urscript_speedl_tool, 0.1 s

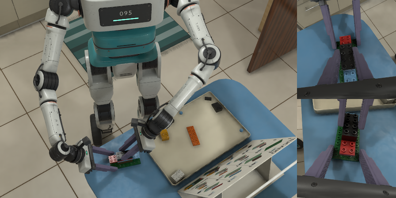R -114 1445 683, 71 68 17, 24 0 -97, 62. L -65 1394 695, -58 80 -15, -24 0 97, 30. Base. Camera 1462, 2 82 57, 100 -3 0

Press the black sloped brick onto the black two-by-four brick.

speedl(in_tool([0.000, 0.000, 0.000, 0.00, 0.00, 0.00]), a=5) # right
rq_move(150) # right
speedl(in_tool([0.000, 0.000, 0.000, 0.00, 0.00, 0.00]), a=5) # left
rq_move(167) # left
set_base([0.000, 0.000, 0.00])
